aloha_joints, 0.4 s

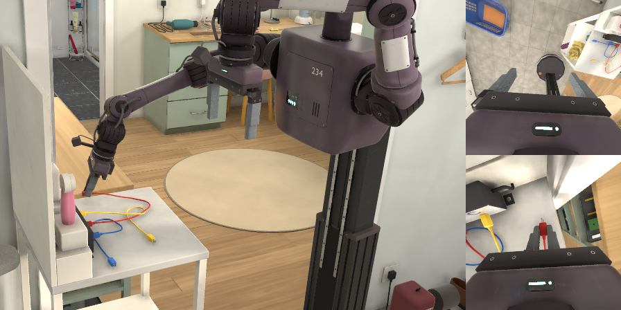R joints 6 66 -19 77 -50 -23 92, 473 -545 42, 32 -13 -94, -36 -93 0, 14. L joints 150 14 -139 77 -84 61 129, 519 178 528, 0 0 -100, 0 -100 0, 110. Torso joints 902. Base. Camera 1254 1079 968, -58 -71 -40, -79 61 7
[2.618, 0.238, -2.431, 1.341, -1.469, 1.065, 2.259, 1.00, 0.104, 1.145, -0.338, 1.340, -0.875, -0.401, 1.602, 0.13, 0.902, 0.000, 0.000, 0.000]

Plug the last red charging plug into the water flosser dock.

[2.615, 0.235, -2.434, 1.335, -1.469, 1.067, 2.256, 1.00, 0.211, 1.203, -0.297, 1.423, -1.064, -0.379, 1.602, 0.00, 0.902, 0.000, 0.000, 0.001]
